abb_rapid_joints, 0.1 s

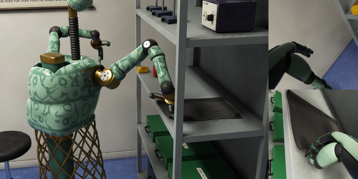R joints 144 34 -87 111 -99 73 38, 193 -461 11, 1 1 -100, 100 -1 1, 0, tips 14 39 100, 19 49 103, 3 48 101. L joints 139 36 51 100 88 77 -90, 458 210 117, 0 0 -100, -82 -57 0, 81, tips 13 10 103, 18 -89 104, 3 -89 105. Torso joints 663. Camera -1054 -1148 665, 76 55 -34, 59 -81 -1
T_ROB_R: MoveAbsJ [144.5,34.0,-86.6,110.9,-98.7,73.0,37.6], vmax, fine, tool0;
T_ROB_R: g_MoveTo 0.0;
T_ROB_R: Set_thumb [14.4,38.7,99.6];
T_ROB_R: Set_index [19.4,49.5,102.9];
T_ROB_R: Set_middle [3.4,47.5,101.4];
T_ROB_L: MoveAbsJ [138.6,36.3,51.1,99.9,88.4,76.9,-90.3], vmax, fine, tool0;
T_ROB_L: g_MoveTo 80.6;
T_ROB_L: Set_thumb [12.7,10.3,103.3];
T_ROB_L: Set_index [17.8,-89.0,104.3];
T_ROB_L: Set_middle [3.5,-89.5,105.3];
Set_torso [662.7];

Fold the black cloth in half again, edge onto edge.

T_ROB_R: MoveAbsJ [144.1,33.9,-85.7,110.7,-98.3,72.5,38.0], vmax, fine, tool0;
T_ROB_R: Set_thumb [18.4,63.7,84.6];
T_ROB_R: Set_index [17.0,29.6,93.8];
T_ROB_R: Set_middle [3.5,41.3,99.8];
T_ROB_L: MoveAbsJ [138.6,36.2,51.1,99.8,88.4,76.9,-90.4], vmax, fine, tool0;
